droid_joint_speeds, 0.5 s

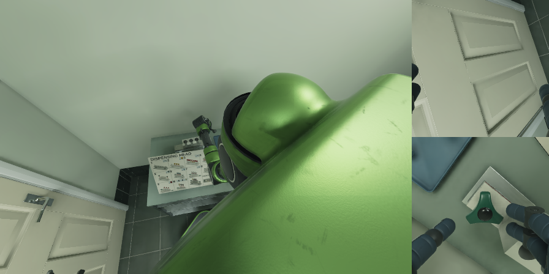R joints 35 11 80 -32 -65 -124, 457 -551 142, 0 -1 -100, -11 99 -1, 55, tips 0 -36 145, 12 36 147, -12 36 147. L joints 36 -13 114 2 -96 -20, 427 422 208, 68 18 -71, -68 -18 -71, 126, tips 0 75 145, 12 -74 147, -12 -74 147. Torso joints 838. Base. Head -52 55. Camera 77 -58 1014, 35 -45 -82, -79 -61 0

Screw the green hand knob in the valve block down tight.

[0.08, -0.06, 0.03, 0.38, 0.31, -0.69, 0.56, 0.000, 0.000, 0.000, 0.000, 0.000, 0.000, 0.000, 0.000, 0.000, 0.00, 0.00, 0.00, 0.00, 0.00, 0.00, 0.00, 0.000, 0.000, 0.000, 0.000, 0.000, 0.000, 0.000, 0.000, 0.000, 0.000, 0.000, 0.000, 0.000, 0.00, 0.00]
